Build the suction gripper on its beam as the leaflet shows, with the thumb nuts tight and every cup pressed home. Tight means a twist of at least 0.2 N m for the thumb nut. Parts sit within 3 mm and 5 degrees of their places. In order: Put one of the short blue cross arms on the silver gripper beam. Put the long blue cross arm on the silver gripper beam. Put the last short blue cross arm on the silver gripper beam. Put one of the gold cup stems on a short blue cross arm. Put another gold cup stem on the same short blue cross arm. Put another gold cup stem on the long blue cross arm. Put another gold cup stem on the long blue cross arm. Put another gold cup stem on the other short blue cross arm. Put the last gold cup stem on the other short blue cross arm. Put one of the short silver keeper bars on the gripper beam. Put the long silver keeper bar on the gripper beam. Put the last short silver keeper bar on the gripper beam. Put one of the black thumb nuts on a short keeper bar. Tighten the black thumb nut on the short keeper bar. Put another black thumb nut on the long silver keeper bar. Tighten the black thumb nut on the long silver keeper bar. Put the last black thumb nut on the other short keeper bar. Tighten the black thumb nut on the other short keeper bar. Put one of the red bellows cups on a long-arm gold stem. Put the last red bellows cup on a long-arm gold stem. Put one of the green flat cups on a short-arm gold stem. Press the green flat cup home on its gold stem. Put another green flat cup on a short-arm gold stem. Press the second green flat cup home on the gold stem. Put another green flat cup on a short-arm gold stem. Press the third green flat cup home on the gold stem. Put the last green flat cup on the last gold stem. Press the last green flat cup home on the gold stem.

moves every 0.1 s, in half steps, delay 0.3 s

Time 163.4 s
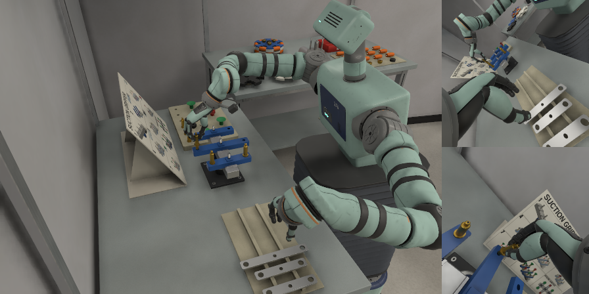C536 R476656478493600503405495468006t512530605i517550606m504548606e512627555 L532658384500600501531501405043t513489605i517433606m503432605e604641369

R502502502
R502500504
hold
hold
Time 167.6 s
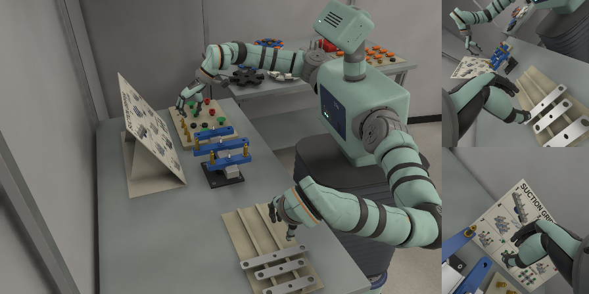C536 R470646500494600503405495468028t513519604i517560605m503559605e513623572 L532657384500600501531501405043t513489605i517433606m503432605e604641369

R475510599498500498500e524526563
R473510599e526526559
R470512595500500498500
R472512591
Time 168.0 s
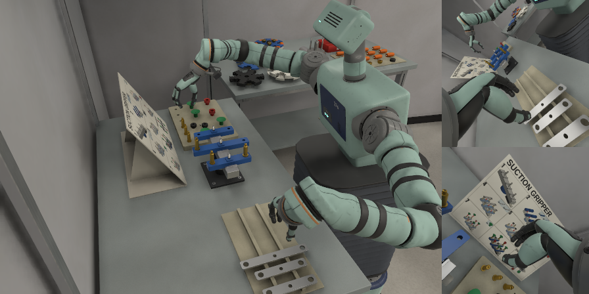C536 R464649524496600502405496468028t513519604i517560605m503559605e519628593 L532657384500600502531501405043t513489605i517433606m503432605e604641369

R476520585500502498500
R482534575
R489550554500500500500
R495560534
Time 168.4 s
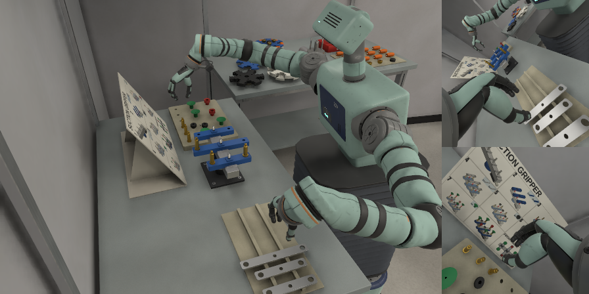C536 R458652542497600501405497468028t513519604i517560605m503559605e524631602 L532657384500600502531501405043t513489605i517433606m503432605e604641369

R498562516
R500562504
R502554500
R502546502
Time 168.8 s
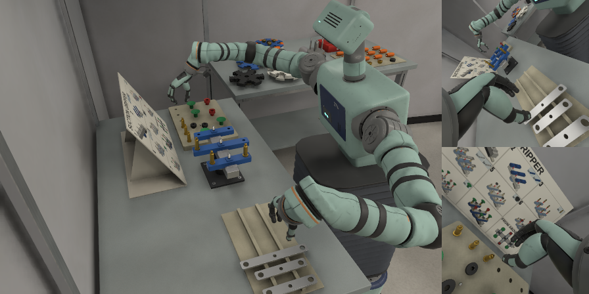C536 R455664552497600501405498468028t513519604i517560605m503559605e529636609 L532657384500600501531501405043t513489605i517433606m503432605e604641369

R504534502
R504526502
R504522500
R502520500
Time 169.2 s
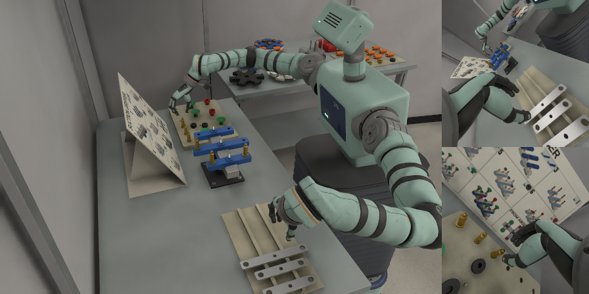C536 R455676552497600501405498468028t513519604i517560605m503559605e530642610 L532657384500600501531501405043t513489605i517433606m503432605e604641369

R502522500
R502522502
R500516502
R502512500
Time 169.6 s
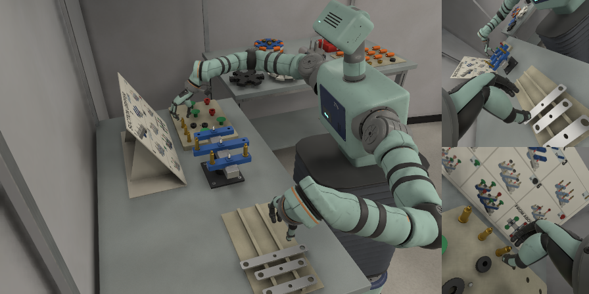C536 R455682552497600501405498468028t513519604i517560605m503559605e531646610 L532657384500600501531501405043t513489605i517433606m503432605e604641369

R502506500
R502500502
hold
hold
